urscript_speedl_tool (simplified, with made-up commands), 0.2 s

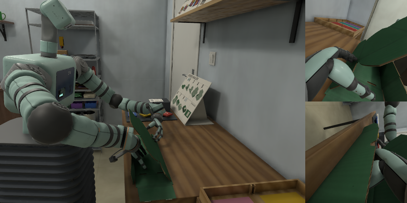R -27 463 760, 51 86 9, -13 -3 99, 81, tips 13 -11 103, 18 86 105, 3 90 105. L -13 426 923, -64 45 -62, -70 -1 71, 81, tips 13 10 103, 17 -82 106, 3 -90 105. Camera 1276, 0 27 96, 100 -2 0

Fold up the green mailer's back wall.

right: speedl(in_tool([0.000, 0.000, 0.000, 0.00, 0.00, 0.00]), a=5)
right: rq_move(27)
right: set_thumb([0.000, 0.000, 0.000])
right: set_index([0.000, 0.000, 0.000])
right: set_middle([0.000, 0.000, 0.000])
left: speedl(in_tool([-0.004, 0.005, 0.012, -0.08, -0.22, 0.14]), a=5)
left: rq_move(0)
left: set_thumb([0.000, 0.000, 0.000])
left: set_index([0.001, 0.006, 0.003])
left: set_middle([0.000, 0.000, 0.000])
